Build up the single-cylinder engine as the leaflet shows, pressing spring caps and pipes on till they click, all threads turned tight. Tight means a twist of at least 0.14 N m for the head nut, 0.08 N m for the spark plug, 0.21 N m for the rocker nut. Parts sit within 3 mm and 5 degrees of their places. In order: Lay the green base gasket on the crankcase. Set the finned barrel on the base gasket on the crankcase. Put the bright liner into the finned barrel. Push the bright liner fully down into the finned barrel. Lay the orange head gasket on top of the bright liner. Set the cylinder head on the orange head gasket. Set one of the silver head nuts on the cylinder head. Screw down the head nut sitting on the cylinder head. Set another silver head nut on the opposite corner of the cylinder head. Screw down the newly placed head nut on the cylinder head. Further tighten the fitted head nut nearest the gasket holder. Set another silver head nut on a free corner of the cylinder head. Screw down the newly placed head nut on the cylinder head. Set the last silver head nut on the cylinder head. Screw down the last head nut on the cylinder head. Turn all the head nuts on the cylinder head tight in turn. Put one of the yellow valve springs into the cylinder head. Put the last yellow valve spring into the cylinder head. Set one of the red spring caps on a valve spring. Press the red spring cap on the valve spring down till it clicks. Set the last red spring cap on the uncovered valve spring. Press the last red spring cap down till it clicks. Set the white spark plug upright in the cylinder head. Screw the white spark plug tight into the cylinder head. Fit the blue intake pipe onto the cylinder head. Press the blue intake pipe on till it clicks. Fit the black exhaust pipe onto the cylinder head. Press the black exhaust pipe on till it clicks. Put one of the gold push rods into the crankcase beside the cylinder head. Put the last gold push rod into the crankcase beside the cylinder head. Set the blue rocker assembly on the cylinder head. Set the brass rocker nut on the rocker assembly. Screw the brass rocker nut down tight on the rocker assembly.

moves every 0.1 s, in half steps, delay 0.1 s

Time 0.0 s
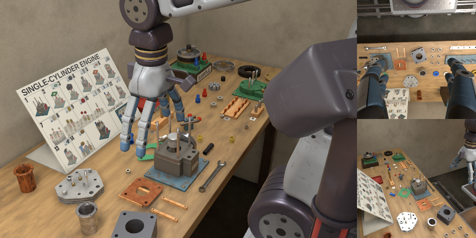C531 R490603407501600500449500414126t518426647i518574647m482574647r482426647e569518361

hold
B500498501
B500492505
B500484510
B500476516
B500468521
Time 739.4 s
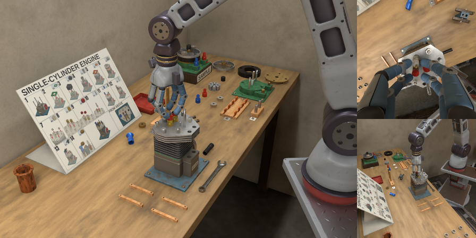C531 R494638487501600500581499559012t519486646i518514647m482515647r482486647e569525458

Rt500505500i500494500m500495500r500506500
Rt500505500i500499499m500495500r500501499
Rt500499500m500495500
Rm500495500r500500499
Rt500501499i500497499m500497500r500501500
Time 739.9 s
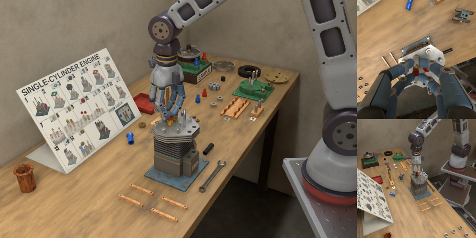C531 R494638487501600500581499559010t519487647i518513647m482508647r482489646e569525458

Rt500512496i500486495m500489495r500513495
Rt500514494i500482492m500486492r500517492
Rt500514494i500482492m500485491r500516492
Rt500514494i500481491m500486492r500515493
Rt500515494i500480491m500485492r500515493
Rt500515493i500478489m500484491r500516492
Rt500516492i500477488m500483490r500518491
Rt500517492i500476488m500482490r500519490
R501500498500506500500t500518491i500475487m500481489r500520489
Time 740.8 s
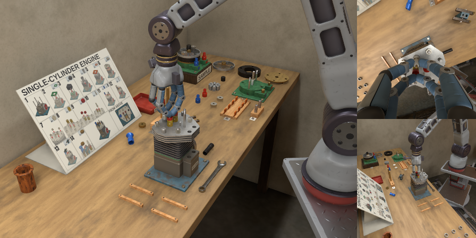C531 R494638487501600500581499559005t519490647i518511646m482504645r482494645e569525458

R499500497500518500500i500474486m500479488r500521489
R497500498500528500500t500519490i500473485m500478487r500522488
R497500498500532500500t500520489i500471484m500477486r500523487
R497500498500534500500t500521489i500470483m500476485r500524486
R495498497500534500500
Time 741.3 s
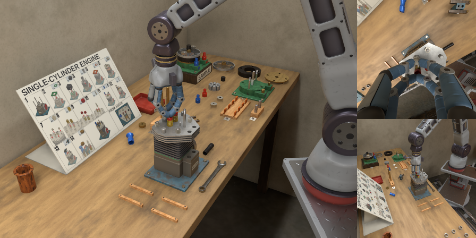C531 R493638487500600500592500539005t518490647i518511646m482504645r482494644e568525458

R495498497500534500500t500522488i500469482m500474484r500526485
R495500497500532500500
R497500498500524500500
R499498497500512500500
hold
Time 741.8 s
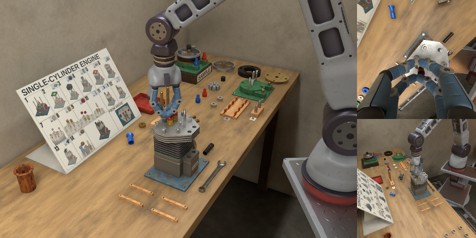C531 R493638486501600500598499518004t517490646i518511646m482504645r482494645e567525458

hold
Rt501512495i500483492m500486493r500514493
Rt500501500i500499500m500499500r500501500
Rt500499500i500501500m500501500r500499500
R499500497
Rt500500499i500500499m500500499r500500499
Rt500499499i500500499m500500499r500499499
Rt500495500i500504500m500504500r500496500
Rt500492500i500506500m500509501r500492501
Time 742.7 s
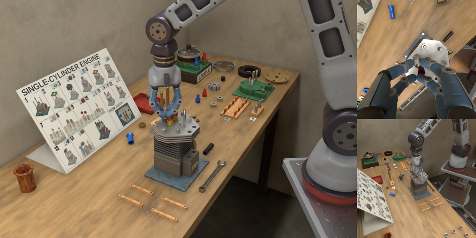C531 R493638486501600500598499518012t518487646i518515647m482507645r482491645e567525458

Rt501495500i500507500m500510501r500492502
Ri500503500m500508501r500493501
Ri500499500r500496501
Ri500498500
hold
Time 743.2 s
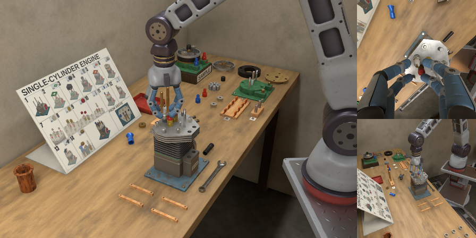C531 R492638486501600500598499518020t518482646i518518647m482517646r482483646e567525458

hold
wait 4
R500478500t500496500i500504500m500505500r500496500
R500454500t500495500i500506500m500506500r500494500
R499434502499494502500t500495500i500505500
R495434507494484501500
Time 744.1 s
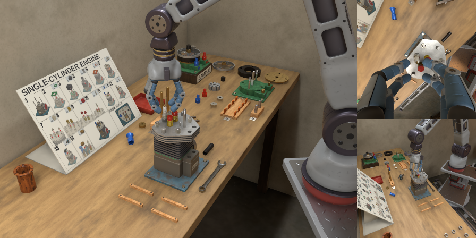C531 R492628486500600500598500521030t518477646i518523647m482523646r482477647e571523457

R484462520489458502500
R472498534484430501500r500499500
R466524542482412502500
R466532542479406505500
R463538543479404510500
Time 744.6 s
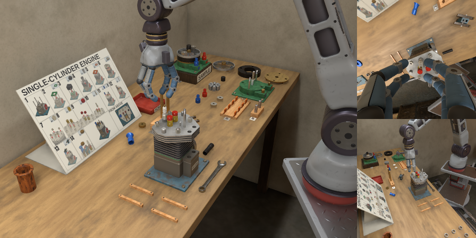C531 R486628494502599486570508571031t518476646i518523647m482523646r482476647e563529465

R464536541480404515500
R466536542477406518500
R468534543478406521500
R466536542477408526500
R468534539477408530500
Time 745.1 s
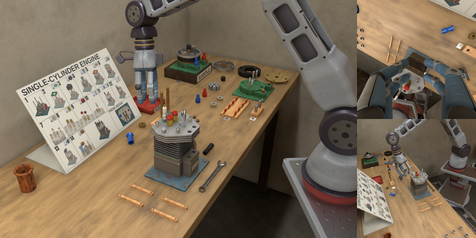C531 R477637504505595469491531595031t518476646i518523647m482523646r482476647e549541479

R467536540476410535500
R467534540477412537500
R467534540477414540500
R468534539476414545500
R468534539477416547500
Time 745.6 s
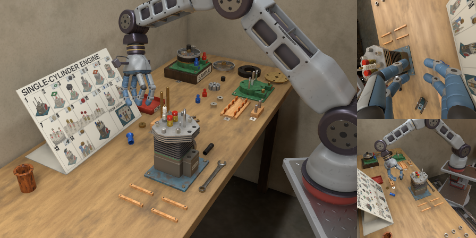C531 R468646514504588452419531549031t518476646i518523647m482523646r482476647e538559492

R469536537478420550500
R469550537474424552500
R472568537470430550500
R477600526477446537500
R486614517483464525500
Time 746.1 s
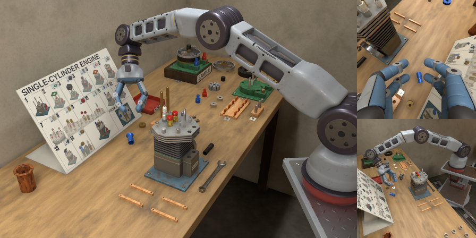C531 R461661523505577436401494486031t518476646i518523647m482523646r482476647e529588506

R493598507492482512500
R498568503497494505500
R500530500
R500514500
hold
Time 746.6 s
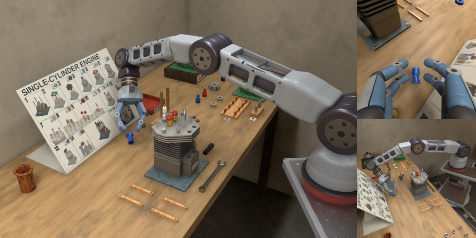C531 R460677524506574433403488478031t518476646i518523647m482523646r482476647e526602509

hold
R500500500
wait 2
R499518497
R497536493
R497544493
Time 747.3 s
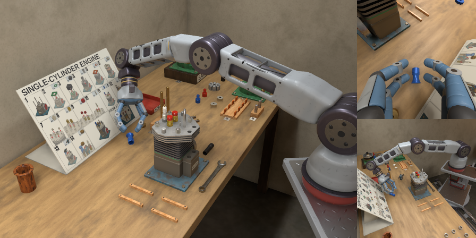C531 R460680523506574433403488478031t518476646i518523647m482523646r482476647e526604509

R498538499
R499524502
R500508500
R500504500
hold
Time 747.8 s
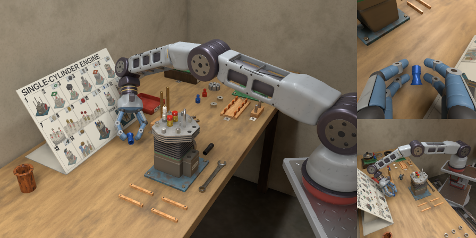C531 R460685523506574433403488478031t518476646i518523647m482523646r482477646e525607509

Rt500501500i500498500m500499500r500500501
Rt500505500i500495500m500496500r500504501
hold
R500504500500500500500t500505500i500495500m500496500r500504500
Rt500505500i500495500m500496500r500505500
Rt500505500i500495500m500496500r500505500
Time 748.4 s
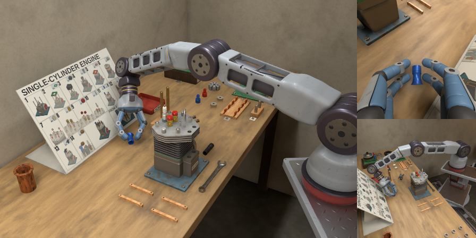C531 R460685523506574433403489478021t518482646i518518647m482519646r482479647e525607509

Rt500505500i500495500m500496500r500505500
Rt500505500i500495500m500496500r500505500
Rt500505500i500495500m500496500r500505500
Rt500505500i500495500m500501500r500501500
Rt500505500i500495500m500501500r500499500
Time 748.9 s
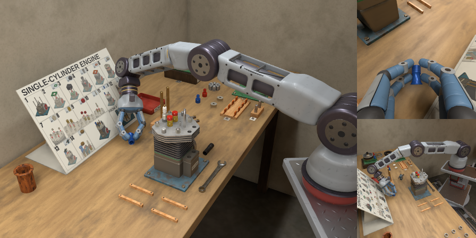C531 R460685523506574434403489478004t518490646i518511647m482516647r482483647e525607509

Rt500505500i500495500r500499500
Rt500503500m500499500r500501500
Rt500504498i500492496m500491497r500509497
Rt500511494i500482490m500480492r500520492
Rt500513492i500480488m500478490r500522490
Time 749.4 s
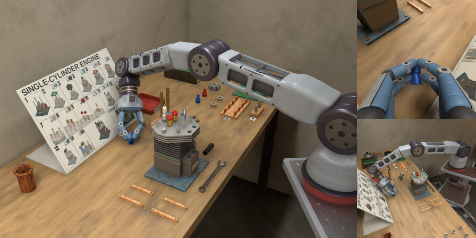C531 R460685523506574433403489478000t518494646i518506646m482515646r482484646e525607509

Rt500505497i500491495m500489496r500511496
Rt500499500i500499499m500497499r500504500
Rt500499500
Rr500504499
Rm500495498
